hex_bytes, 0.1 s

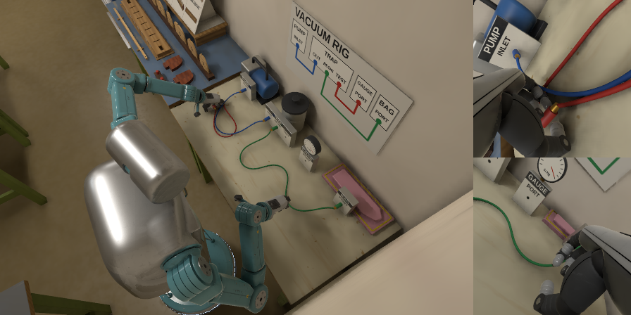R 86 1086 386, 10 99 6, 86 -12 49, 14, tips 17 26 106, 17 68 108, 6 43 74. L -189 1182 962, -9 98 19, -90 0 -43, 13, tips 17 -27 106, 17 -67 107, 6 -43 74. Base. Camera 1179, -5 87 49, 100 6 0

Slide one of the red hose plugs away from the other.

800800800800800800DB0800800800800800800800800800800800800800800800DD8800800800800800800800800800800800800
